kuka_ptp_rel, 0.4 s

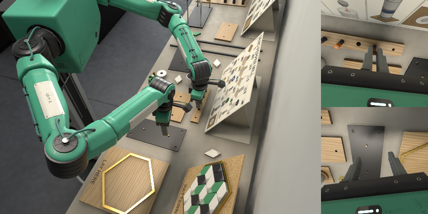R joints 83 55 -100 117 -101 78 -117, 499 -255 130, 0 0 -100, 0 -100 0, 60. L joints 67 5 -86 70 68 -85 54, 613 -65 48, 0 0 -100, -21 -98 0, 9. Torso joints 773. Base. Camera 661 -842 975, -18 62 -77, 98 17 -10

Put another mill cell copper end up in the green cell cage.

L: PTP_REL {A1 1.29, A2 0.76, A3 1.11, A4 2.51, A5 0.79, A6 -2.16, A7 1.16}
L: GRIP(0.0)
